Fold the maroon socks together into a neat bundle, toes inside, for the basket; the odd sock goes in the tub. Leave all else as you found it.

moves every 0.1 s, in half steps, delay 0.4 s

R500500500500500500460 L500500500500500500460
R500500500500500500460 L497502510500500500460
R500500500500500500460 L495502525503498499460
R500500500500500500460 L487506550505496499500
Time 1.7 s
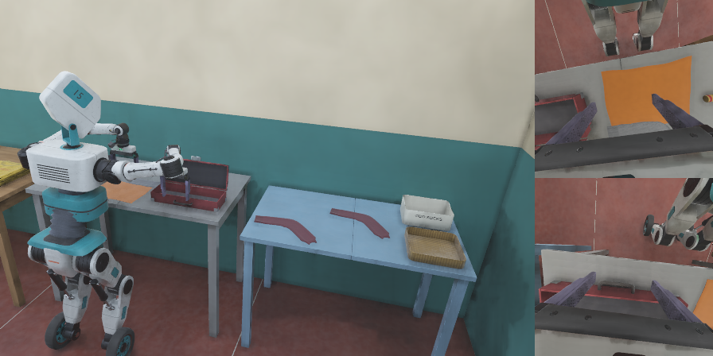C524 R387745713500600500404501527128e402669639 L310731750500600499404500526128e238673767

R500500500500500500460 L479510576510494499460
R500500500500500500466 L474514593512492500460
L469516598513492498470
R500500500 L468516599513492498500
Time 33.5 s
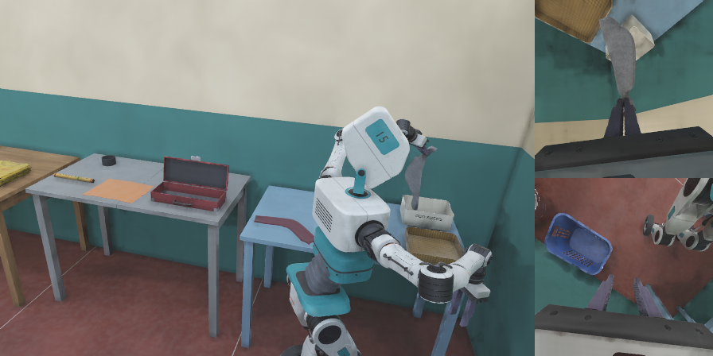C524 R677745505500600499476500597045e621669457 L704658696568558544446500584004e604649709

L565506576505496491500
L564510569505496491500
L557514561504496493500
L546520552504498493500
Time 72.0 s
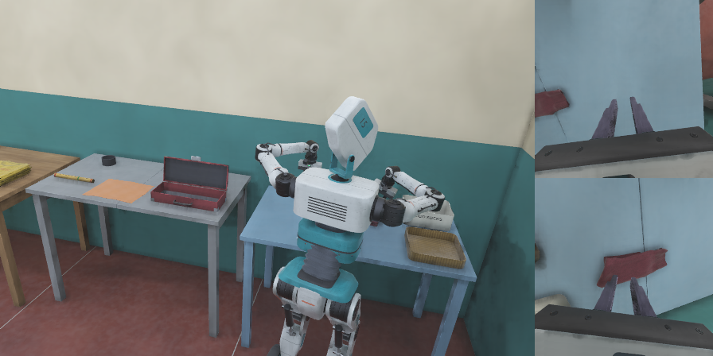C524 R660755726487597522417477551030e696694640 L570743754500600499405500531030e503677721

R487498511498496492500
R495498504499498497500
hold
hold
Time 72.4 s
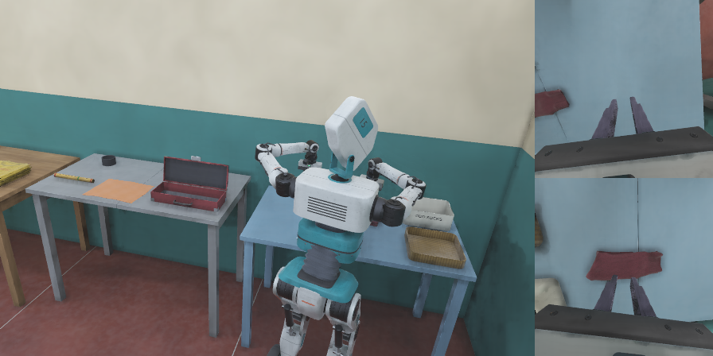C524 R651753731500599511410495543030e680689655 L570743754500600499405500531030e503677721

R499510497500498500533
R501522494497494501500
R505538487495488501500
R509552484494482503500
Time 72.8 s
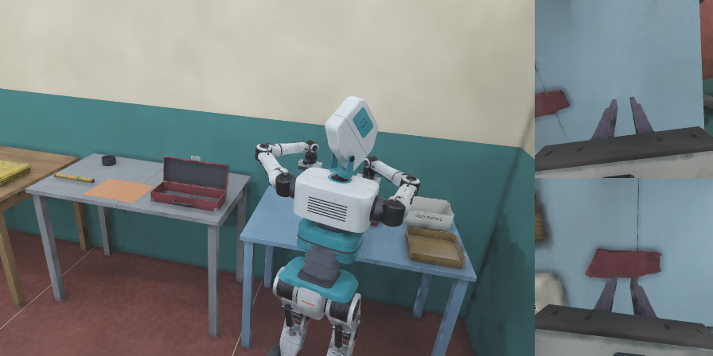C524 R649753733505600508409501541030e676688658 L570743754500600499405500532030e503677721

R508556486494482503500
R507550488495486501500
R503544490497492501500
R500538496
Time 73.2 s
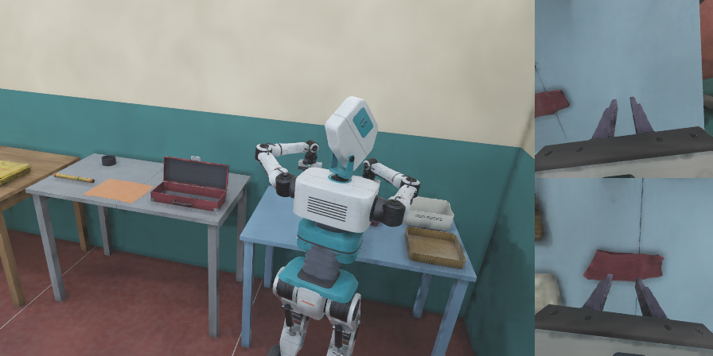C524 R650758731504600507407501536063e676690657 L570744754500600499405500531030e503677721

R499534497
R500530500500500500500
R500522500
R500514500
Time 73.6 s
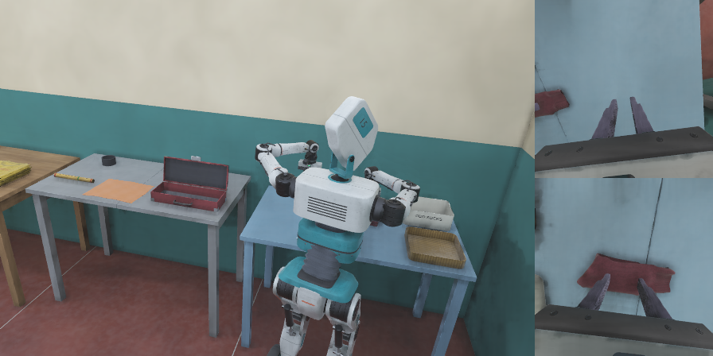C524 R651769729502600503403501526063e677696656 L570744754500600499405500531030e503677721

R501512498
hold
hold
R501510498498500499490
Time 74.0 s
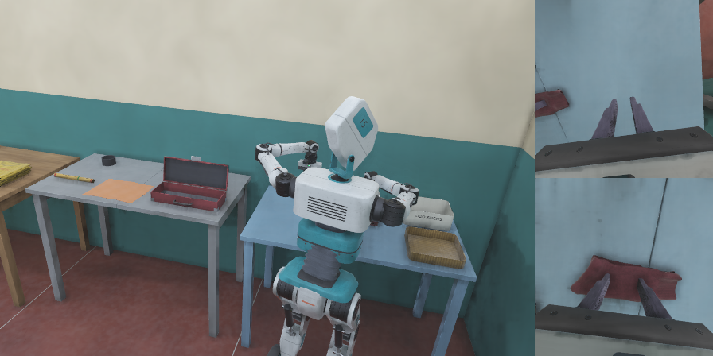C524 R651775728501600503403501526063e677699656 L570743754500600499405500531030e503677721

R501512498498500499490
R501512498500500500490
hold
R501512498497500501490
R503510499497500501490
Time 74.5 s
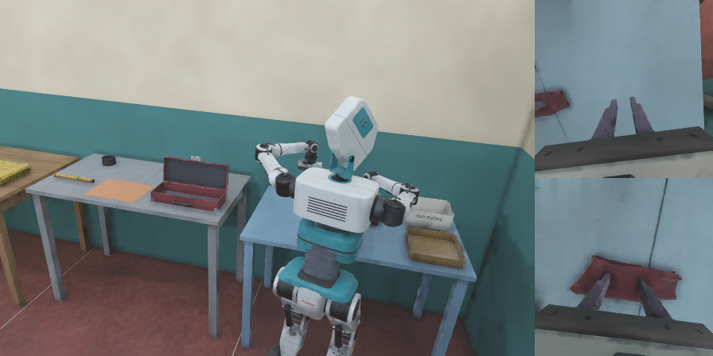C524 R651775728502600503403501526063e677699656 L570743753500600499405500531030e503677721

R501510498498500499490
R501512498498500499490
R501512498500500500490
R501510498500500500490
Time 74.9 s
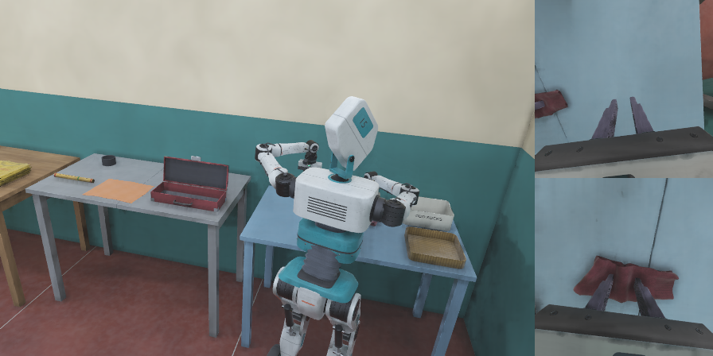C524 R651775729501600503403500525048e677699656 L570743753500600499405500531030e503677721

R502512497498500499490
R502512497498500499490
R502512497498500499490
R501512498498500499491
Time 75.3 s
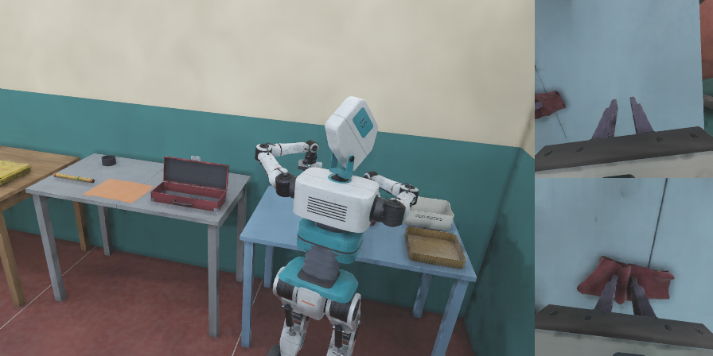C524 R651775729501600503403500525030e677699656 L570743753500600499405500531030e503677721

R501512498498500499493
R501512498498500499494
R502512497499500502495
R502512497499500502495
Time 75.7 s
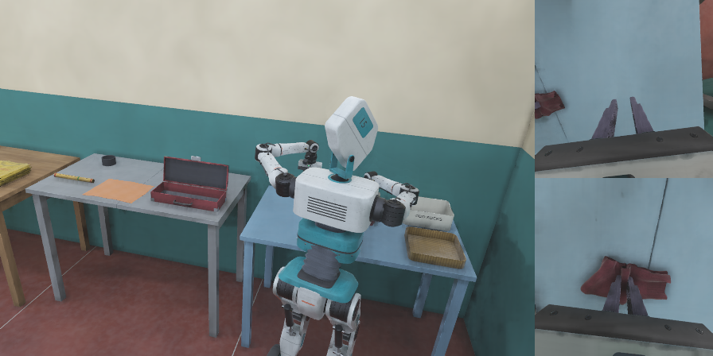C524 R651775729501600503403500525013e677699656 L570743753500600499405500531030e503677721

R501512498498500499500
hold
hold
hold
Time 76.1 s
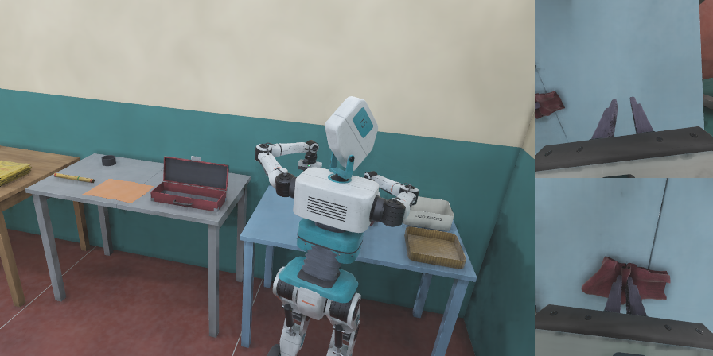C524 R651775729501600503403500525010e677699656 L570743753500600499405500531030e503677721

hold
R502504497
R504496498
R504482498
R505466496500502500500
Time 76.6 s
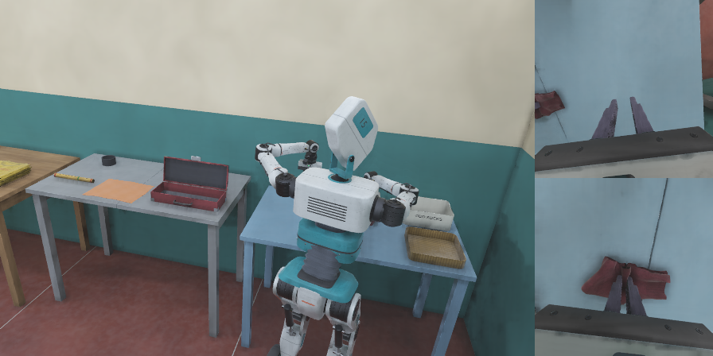C524 R651775729501600503403500525010e677699656 L570743753500600499405500531030e503677721

R505450491
R509438489500504500500
R515428486500506500500
R523422481500508500500
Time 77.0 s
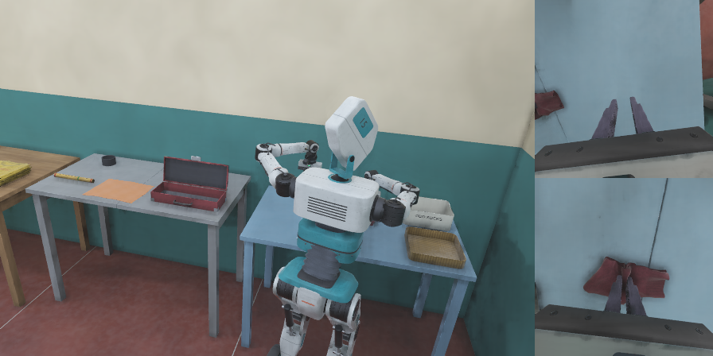C524 R651772728501600503403501525009e677698656 L570744754500600499405500531030e503677721

R533422475502510501500
R540426470501512503500
R549434463501516503500
R555440456502518501500
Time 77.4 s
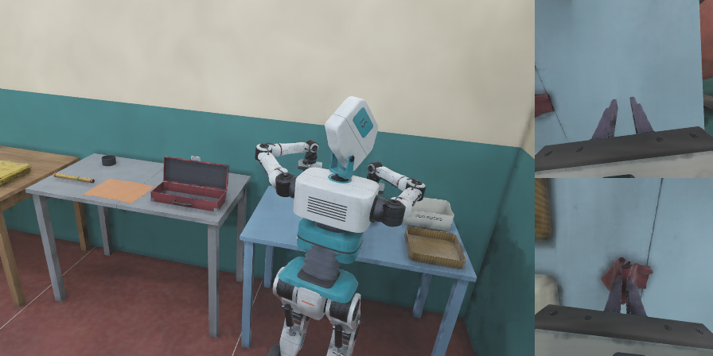C524 R654758725502600504404500529009e682691654 L570743754500600499405500531030e503677721

R559448449502520501500
R564458445502522501500
R570466443502524501500
R572472442503524502500
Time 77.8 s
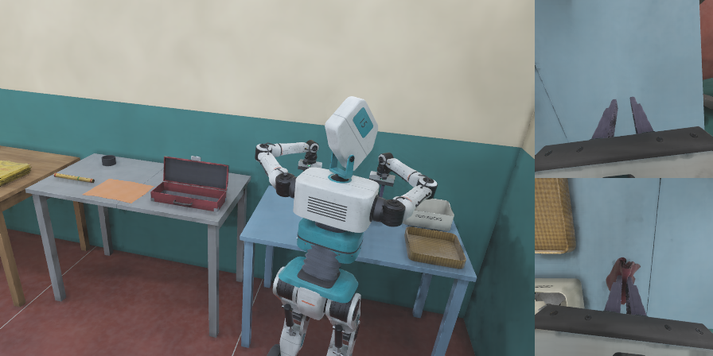C524 R664742718501600506408499538009e690684646 L570744754500600498405500531030e503677721

R573480441503524502500
R573486441502524501500
R573494441502526501500
R572498442503526502500
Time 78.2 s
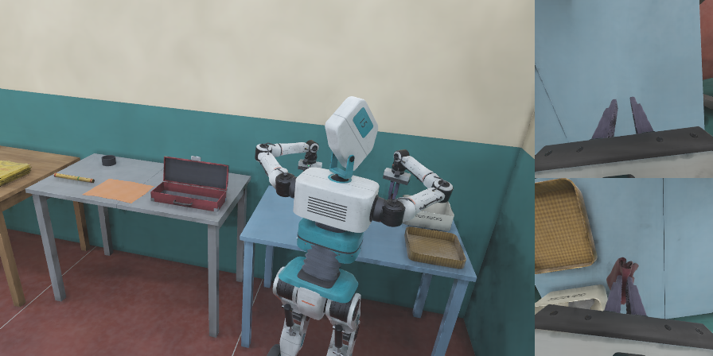C524 R677733708501600508414497551009e701680632 L570743754500600498405500531030e503677721

R571500441503524502500
R568502442503524502500
R558502451502520501500
R548502461502516501500
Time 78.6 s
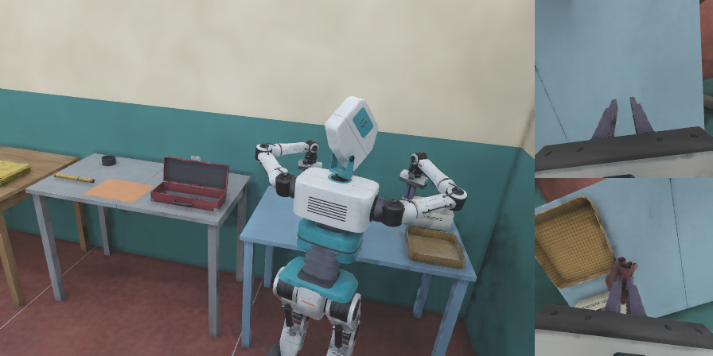C524 R695730693502599511427494568009e709681615 L570744754500600498405500531030e503677721

R534502473500512500500
R521502484500508500500
hold
R503500499
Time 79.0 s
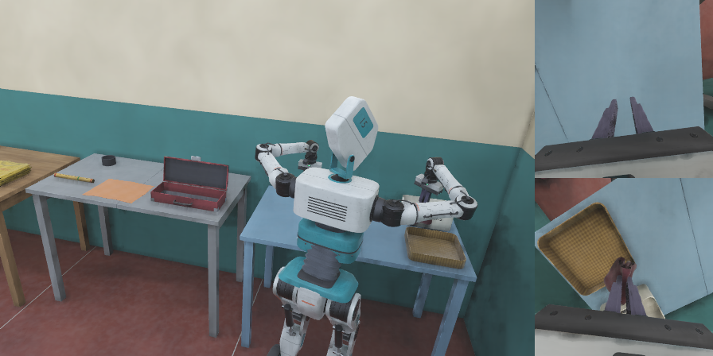C524 R709730681502599514438491578009e713683600 L570743754500600499405500531030e503677721

R500500500500502500500
hold
hold
hold
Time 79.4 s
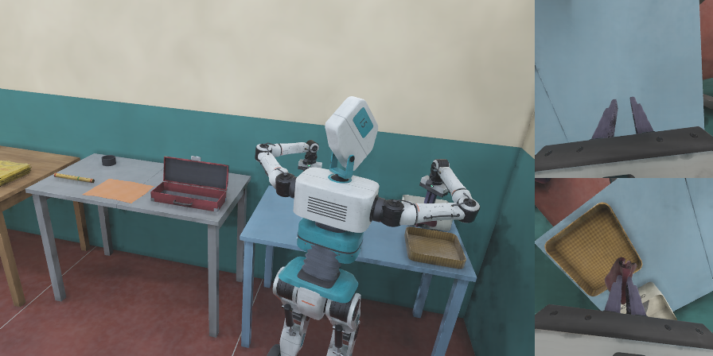C524 R713730678503599514442490581009e713683596 L570743754500600499405500531030e503677721

hold
hold
hold
hold
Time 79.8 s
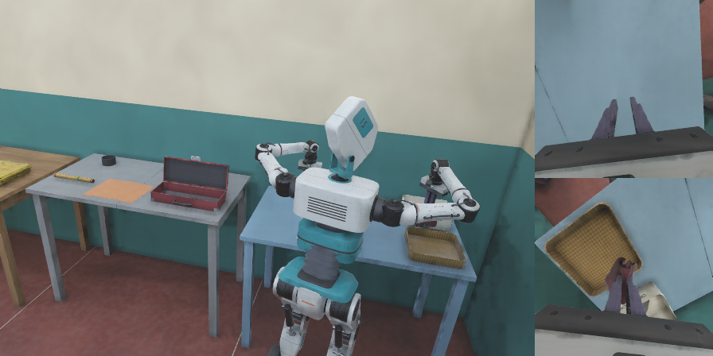C524 R713730678503599514442490581009e713683596 L570743754500600499405500531030e503677721

hold
hold
hold
hold
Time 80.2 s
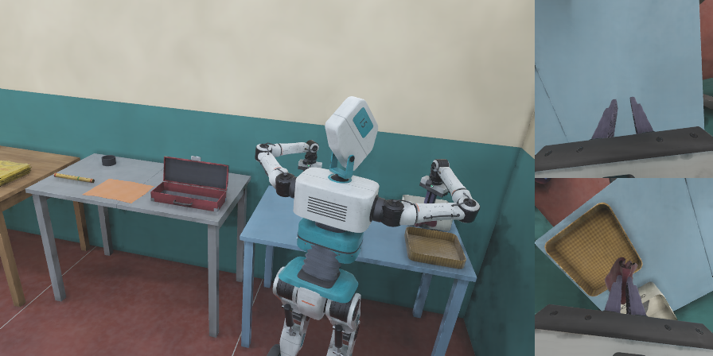C524 R713730678503599514442490581009e713683596 L570743754500600499405500531030e503677721

hold
hold
hold
hold
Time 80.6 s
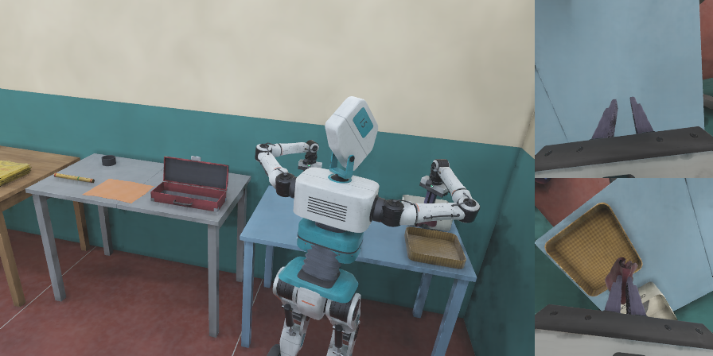C524 R713730678503599514442490581009e713683596 L570743754500600499405500531030e503677721

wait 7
R502510497502502501500
R503524495505502503500
R506542490508500507500e501510459
R509558484511500509500
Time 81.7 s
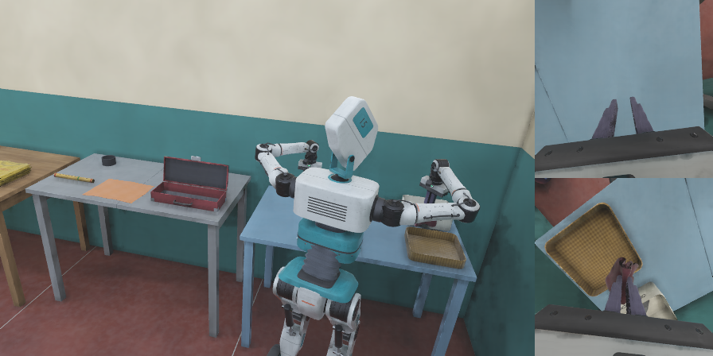C524 R713730678503599514442490581009e713683596 L570744754500600499405500531030e503677721

R514564480515502511500
R518564476515502511500
R521558471515500511500
R522550466515500511500
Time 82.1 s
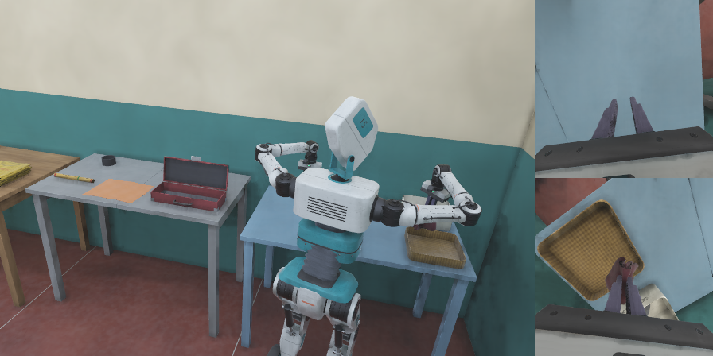C524 R714738676499598518443485581009e713685591 L570744754500600499405500531030e503678721

R525544464515502511500
R528542463516502509500
R528540463516500509500
R526540462515500511500
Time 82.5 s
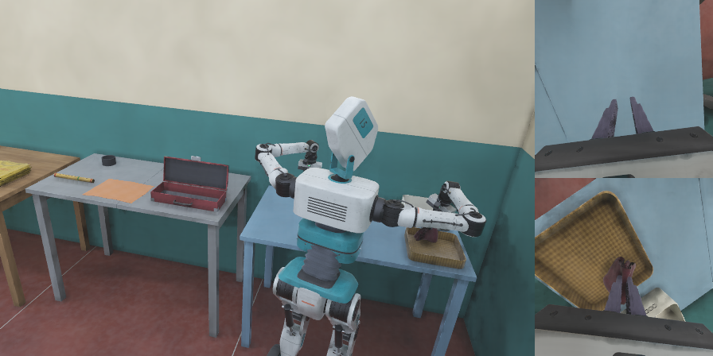C524 R718751671492595529445472578009e712689578 L570743754500600499405500531030e503678721

R525538461513500510500
R524534466513500510500
R521530471509502508500
R518524476507502504500
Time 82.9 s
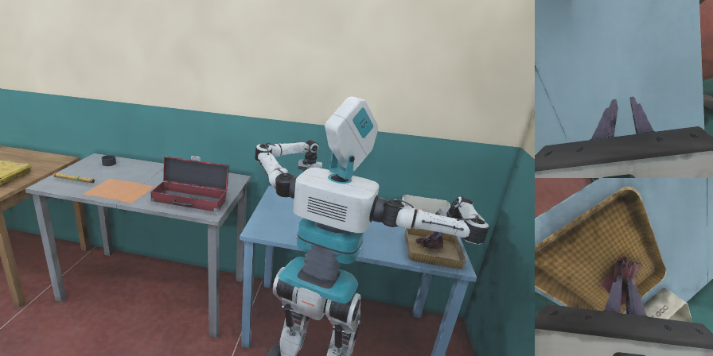C524 R724760662485591539447459574009e709690566 L570743754500600499405500531030e503678721

R513516485505500503500
R508508491
R503504495
hold
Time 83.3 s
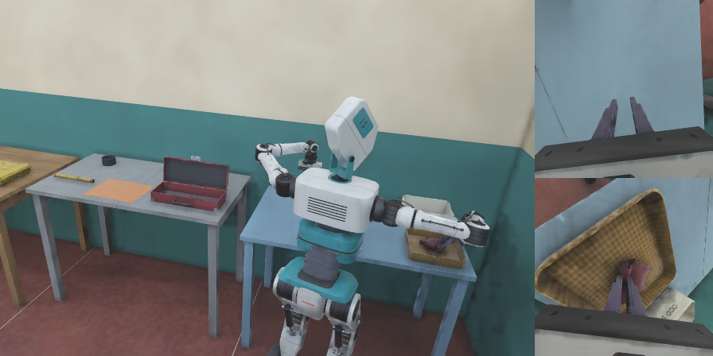C524 R729768655479586547450449571009e707690561 L570743754500600499405500531030e503678721

hold
hold
hold
hold
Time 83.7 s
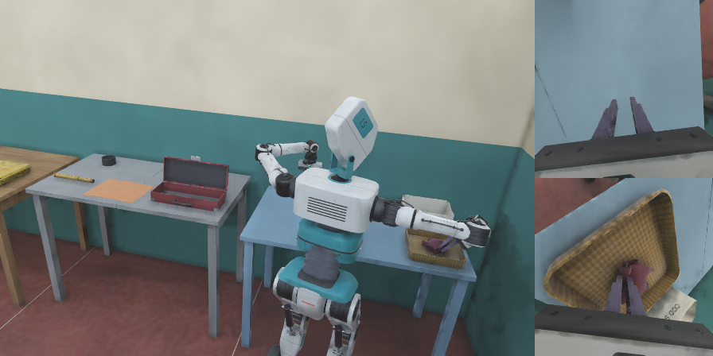C524 R731769653478585548451448570009e707690560 L570744754500600499405500531030e503678721

R500500500500500500527
hold
hold
hold
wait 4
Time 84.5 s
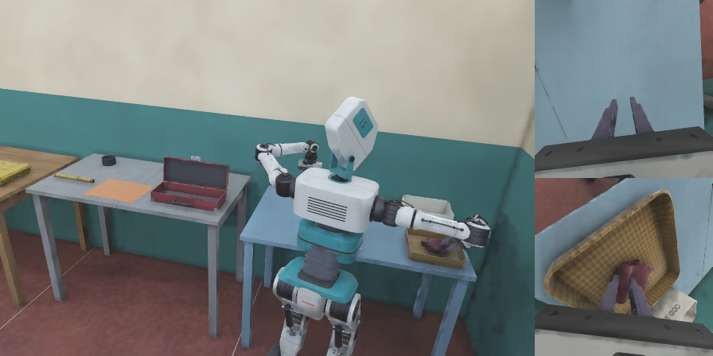C524 R731769653479585548450448570034e706690560 L570744754500600499405500531030e503678721

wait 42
R501498498
R503492495
R504480489
R509466480
R512452475
R513444473498500499500
R513438477495500497500
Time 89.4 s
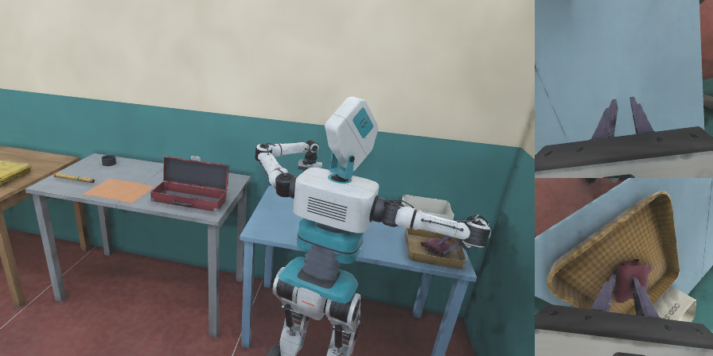C524 R731768652479585548451448570036e706690559 L570744754500600499405500531030e503678721

R511428485488500493500
R506420490481500489500
R502418497477498484500
R500422500477498484500
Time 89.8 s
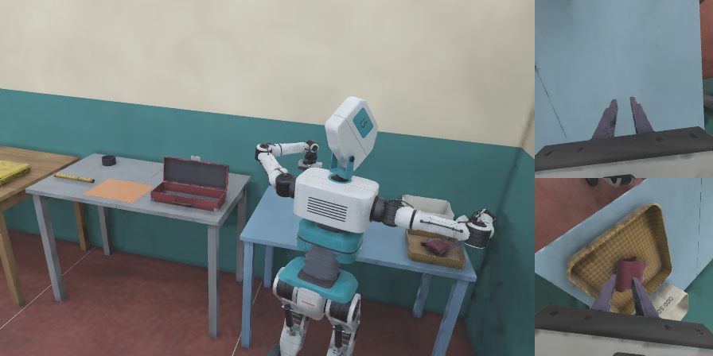C524 R734757647479586548450449570036e704688555 L570743754500600499405500531030e503678721

R500442500482500487500
R500464500488500493500
R500484500495500497500
hold
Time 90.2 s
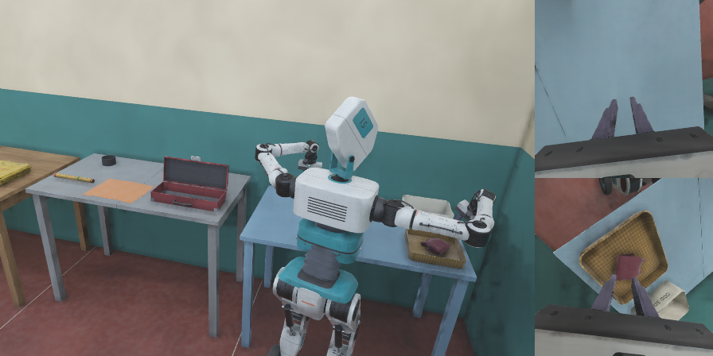C524 R735739645488593535446465576036e705687556 L570743754500600499405500531030e503678721

hold
hold
hold
hold
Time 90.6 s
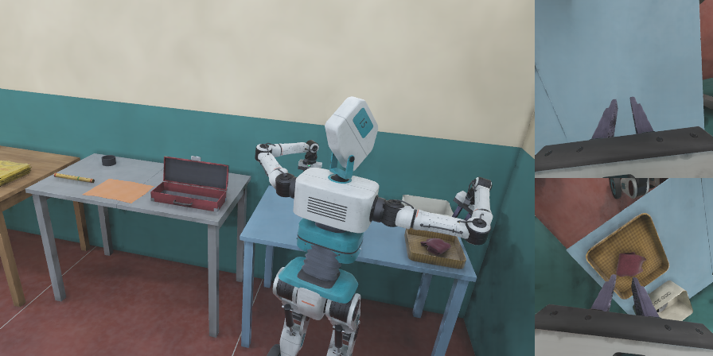C524 R735732645493596528444473579036e707687561 L570744754500600499405500532030e503678721

hold
hold
hold
hold
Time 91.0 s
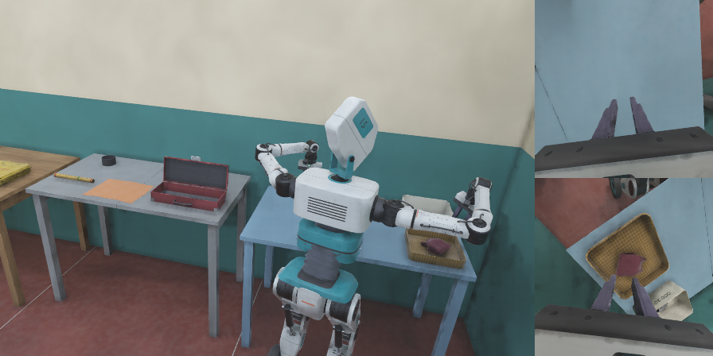C524 R735732645493596528444473579036e707687561 L570743754500600499405500532030e503678721

hold
hold
hold
hold
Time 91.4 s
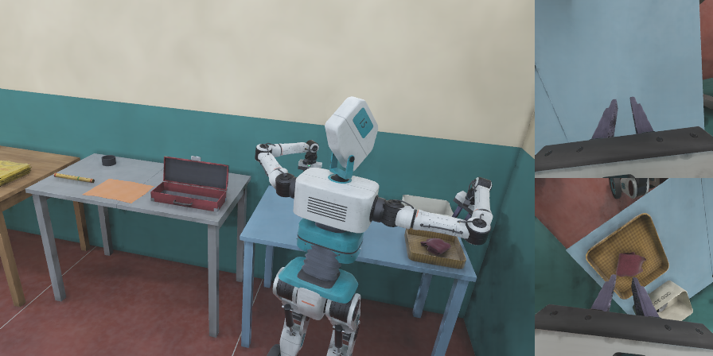C524 R735732645493596528444473579036e707687561 L570743754500600499405500531030e503678721

done
